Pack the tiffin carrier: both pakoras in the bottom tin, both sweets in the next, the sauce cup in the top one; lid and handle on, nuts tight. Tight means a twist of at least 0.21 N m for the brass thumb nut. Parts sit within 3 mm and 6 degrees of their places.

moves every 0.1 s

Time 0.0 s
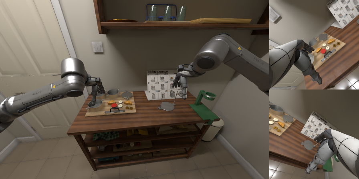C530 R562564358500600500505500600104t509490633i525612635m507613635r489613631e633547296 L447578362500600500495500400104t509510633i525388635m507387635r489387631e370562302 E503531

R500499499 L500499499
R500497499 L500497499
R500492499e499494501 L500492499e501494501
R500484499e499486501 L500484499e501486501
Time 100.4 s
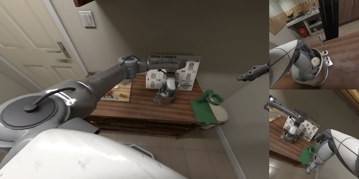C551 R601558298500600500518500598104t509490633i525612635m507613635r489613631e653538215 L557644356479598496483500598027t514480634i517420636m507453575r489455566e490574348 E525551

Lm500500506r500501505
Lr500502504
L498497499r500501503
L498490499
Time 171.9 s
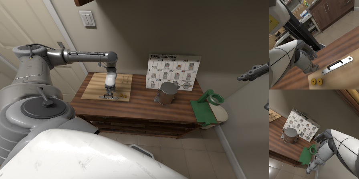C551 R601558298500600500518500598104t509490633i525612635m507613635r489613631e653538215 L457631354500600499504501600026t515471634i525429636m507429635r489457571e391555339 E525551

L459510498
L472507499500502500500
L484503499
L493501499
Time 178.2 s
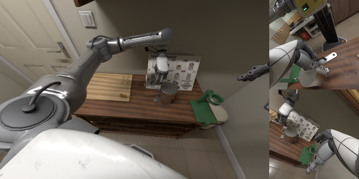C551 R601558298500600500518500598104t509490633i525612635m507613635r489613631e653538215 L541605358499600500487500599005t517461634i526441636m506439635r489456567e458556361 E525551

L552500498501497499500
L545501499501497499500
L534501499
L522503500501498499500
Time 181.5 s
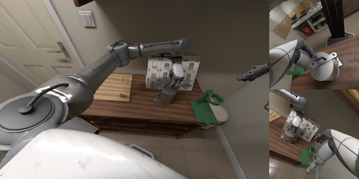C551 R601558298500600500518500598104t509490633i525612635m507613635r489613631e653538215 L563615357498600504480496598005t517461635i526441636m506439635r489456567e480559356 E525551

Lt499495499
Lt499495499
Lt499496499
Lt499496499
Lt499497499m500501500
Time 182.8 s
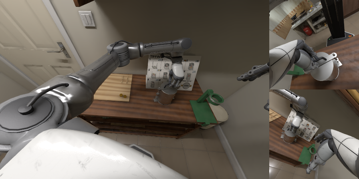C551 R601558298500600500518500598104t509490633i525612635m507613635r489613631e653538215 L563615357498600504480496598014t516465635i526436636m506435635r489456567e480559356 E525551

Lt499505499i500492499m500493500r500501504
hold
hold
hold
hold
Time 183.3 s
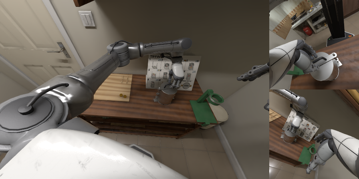C551 R601558298500600500518500598104t509490633i525612635m507613635r489613631e653538215 L563615357498600504480496598026t515470634i526429635m506428635r489457571e480559356 E525551

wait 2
L499498499
L499491499
L498483500
L498478500
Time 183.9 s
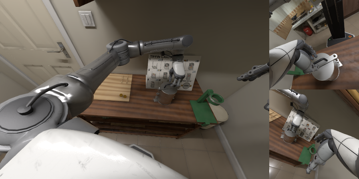C551 R601558298500600500518500598104t509490633i525612635m507613635r489613631e653538215 L563610357498600504480496598026t515470634i526429635m506428635r489457571e480558356 E525551

L498479499
L499487499
hold
hold
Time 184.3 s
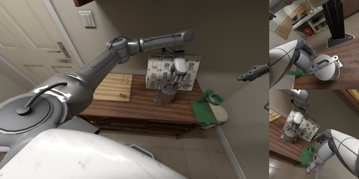C551 R601558298500600500518500598104t509490633i525612635m507613635r489613631e653538215 L563606357498600504480496598026t515470634i526429635m506428635r489457571e480555357 E525551

hold
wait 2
L498499499t499504501i499494502m500504497
Lt497516502i497481503m499517485
Lt496526502i497468502m499523467
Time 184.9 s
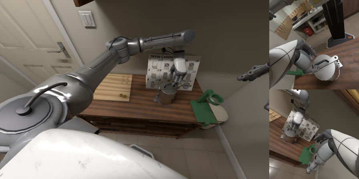C551 R601558298500600500518500598104t509490633i525612635m507613635r489613631e653538215 L563606357498600504480496598036t513480636i524416638m506440626r489457571e480555357 E525551

Lt494534498i494471498m500520457
Lt496525497i494479496m501509466
Li494491497m501500480
Lm501499491
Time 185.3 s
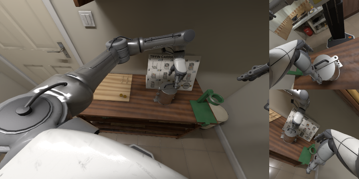C551 R601558298500600500518500598104t509490633i525612635m507613635r489613631e653538215 L563606357498600504480496598072t509509633i517389635m506453584r489457571e480555357 E525551

Lm500499495
L497499499t501497501i500502501
L489499500t501494501i500506501m500500499
L478500501t502491501i500509501
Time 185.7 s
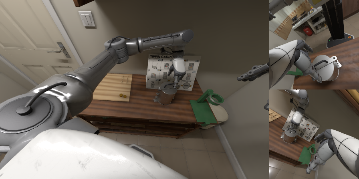C551 R601558298500600500518500598104t509490633i525612635m507613635r489613631e652538215 L560606357498600504480496598066t509505634i516393636m507453580r489457571e478555357 E525551

L462501503499500499500t502490500i500510500e467501509
L450503503t502491500i500510500
L442510504t502492500i500510500
L439517504499501500500t502491500i500510500
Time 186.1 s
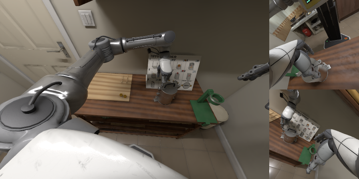C551 R601557298500600500518500598104t509490633i525612635m507613635r489613631e653538215 L540609358499600504480496598048t511494634i516406636m507453580r489457571e458556360 E525551

L439524504498501500500t502491500i500511500e448511499
L440528504498501500500t502491500i500511500
L441530504t502491500i500506500
L441531504499501500500t502491500i500504500
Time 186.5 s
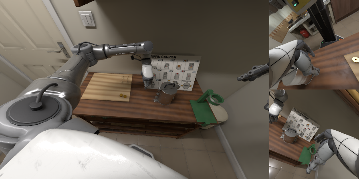C551 R601558298500600500518500598104t509490633i525612635m507613635r489613631e653538215 L515621360500600502482498598031t513482634i516418636m507453580r489457571e435562359 E525551

L442531504t499501499i500504499
L443530504499501500500t500492498i501516497m500500498r500500498
L447528503t500501500i500502500m500501500r500500501e464504487
L453525503499500501500t500497501m500500501r500500501
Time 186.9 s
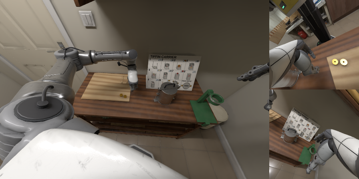C551 R601558298500600500518500598104t509490633i525612635m507613635r489613631e653538215 L492634362501600501483499598023t514478634i517425635m507453579r489457571e416565353 E525551

L465518502499500501500t500500501
L477511501
L488505500
hold
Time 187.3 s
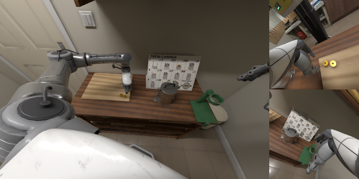C551 R601558298500600500518500598104t509490633i525612635m507613635r489613631e653538215 L484638363500600500483500598025t514478634i517421635m507453581r489457571e409566349 E525551

hold
hold
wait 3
L501499499
hold
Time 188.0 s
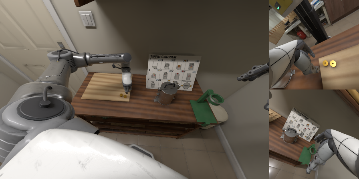C551 R601558298500600500518500598104t509490633i525612635m507613635r489613631e653538215 L484638363500600500483500598024t514478634i517421635m507453581r489457571e410566350 E525551

hold
hold
L496507497
L492515496
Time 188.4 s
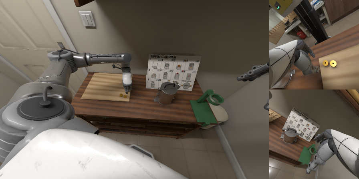C551 R601558298500600500518500598104t509490633i525612635m507613635r489613631e653538215 L484639362500600500483500599024t514478634i517421635m507453581r489457571e409567349 E525551

L490522495
L490526495
L493527496500501500500
L496524497
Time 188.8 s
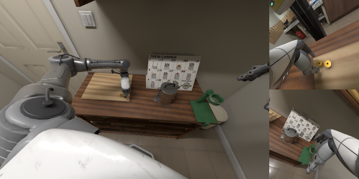C551 R601558298500600500518500598104t509490633i525612635m507613635r489613631e653538215 L480650361500600500483500599024t514478634i517421635m507453581r489457571e408572348 E525551

L499519498
L500515498
L500509499e504503501
hold
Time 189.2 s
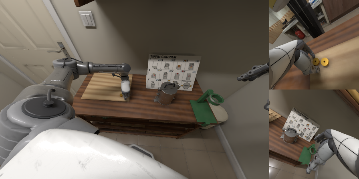C551 R601558298500600500518500598104t509490633i525612635m507613635r489613631e653538215 L480657360500600500483500599024t514478634i517421635m507453581r489457571e409575347 E525551

hold
hold
hold
L498499500i499500500
L497499501500499499500
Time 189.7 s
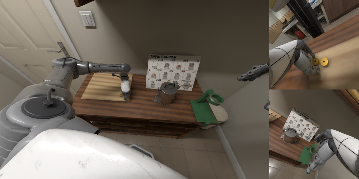C551 R601558298500600500518500598104t509490633i525612635m507613635r489613631e653538215 L480657361500600500483500599025t514477634i516421636m507453581r489457571e409575347 E525551

hold
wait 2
Lt500498500i500502500
Lt501494500i500506500
Lt501491500i500509500
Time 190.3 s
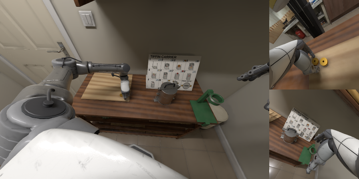C551 R601558298500600500518500598104t509490633i525612635m507613635r489613631e653538215 L479657361501600500483500598022t514475634i516423636m507453581r489457571e409575347 E525551

Lt502490500i501511500
Lt500496499i501505499m500500499
Lt501492498i502510497m500500497r500500497
Lt501486496i502514495m500500496
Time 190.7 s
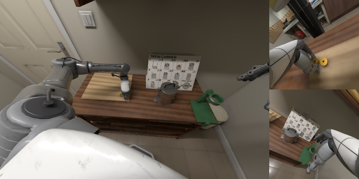C551 R601558298500600500518500598104t509490633i525612635m507613635r489613631e653538215 L479657361501600500483500598013t515470634i517429636m507453580r489457571e409575347 E525551

Lt501486496r500500497
Lt501486496i501512497m500500497r500500497
Lt501486496m500500497r500500497
L499498499t501486497m500500497r500500497
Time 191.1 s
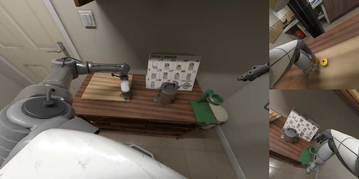C551 R601558298500600500518500598104t509490633i525612635m507613635r489613631e653538215 L479657361501600500483500598011t516468634i517430635m507453575r489457566e409575347 E525551

L500492499t501487496m500500497r500500497
L502486499t501487496i502513496m500500497r500499497
L510479499500499500500t501487496m500500497r500499497
L520475499500497500500t501488497m500500497
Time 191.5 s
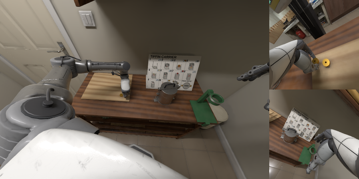C551 R601558298500600500518500598104t509490633i525612635m507613635r489613631e653538215 L481652361501600500482500598011t516468634i517430635m507453571r489456563e409573348 E525551

L532470499500495500500t501487497m500500497r500499498
L542467499500494500500t501487497m500499497
L547465499500493500500t501487496r499499499
L548464499500493500500t501487496r499498499e532491514
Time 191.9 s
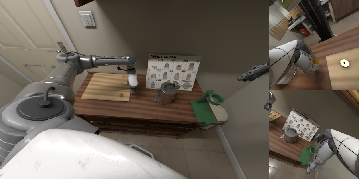C551 R601558298500600500518500598104t509490633i525612635m507613635r489613631e653538215 L498639361500600500474500597012t515469634i517430635m507452568r489455561e417570352 E525551

L548464499500493500500t501487496e534488514
L548464498500493499500t501487497e535488513
L548464498500492499500t501487497
L548463499500492499500t501487497
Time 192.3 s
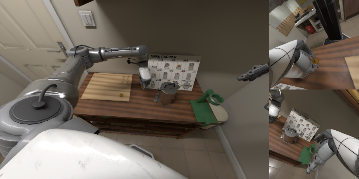C551 R601558298500600500518500598104t509490633i525612635m507613635r489613631e653538215 L518623360500600500464500593012t515469634i517431635m507452568r488453560e431564357 E525551

L548464499500493499500t501486496
L548465499500493499500
L550469499500492500500e544486505
L553475499500492500500e546487502
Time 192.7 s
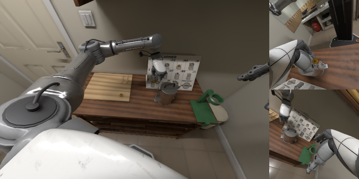C551 R601558298500600500518500598104t509490633i525612635m507613635r489613631e653538215 L539609361500600500454500589011t515468634i517430635m507452568r488453560e448559360 E525551

L556485499500492499500e549493499
L558493499501491499500e552497496
L559498499501491499500e553500492
L557500499501491499500e553499489
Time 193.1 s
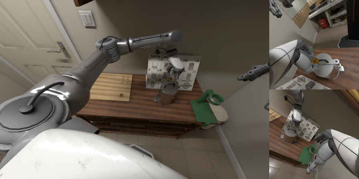C551 R601558298500600500518500598104t509490633i525612635m507613635r489613631e653538215 L564605360499600499443500582011t515468634i517430635m507452568r488453560e470556359 E525551

L548507499501493499500e546502487
L537514499501494499500e537507487
L521517500e523510490
L507516500e510510494
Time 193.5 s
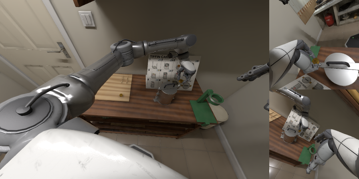C551 R601558298500600500518500598104t509490633i525612635m507613635r489613631e652538215 L581610360499600499436500577011t515468634i517430635m507452568r488453560e485558354 E525551

L500510500501499499500e504505498
L498503500501499499500
hold
hold
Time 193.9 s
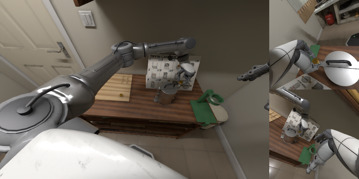C551 R601558298500600500518500598104t509490633i525612635m507613635r489613631e653538215 L581612360500600500436500577011t515468634i517430635m507452568r488453560e485559354 E525551

hold
hold
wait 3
L497499499
hold
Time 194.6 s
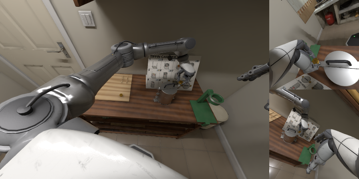C551 R601558298500600500518500598104t509490633i525612635m507613635r489613631e653538215 L581613360500600500436500577011t515468634i517430635m507452568r488453560e485559354 E525551

L498499500
hold
hold
L499503498
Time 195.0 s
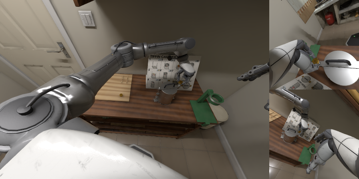C551 R601558298500600500518500598104t509490633i525612635m507613635r489613631e653538215 L581613361500600500436500577011t515468634i517430635m507452568r488453560e485559354 E525551

L498507497500501500500
L498509498
L498509499
L499509499
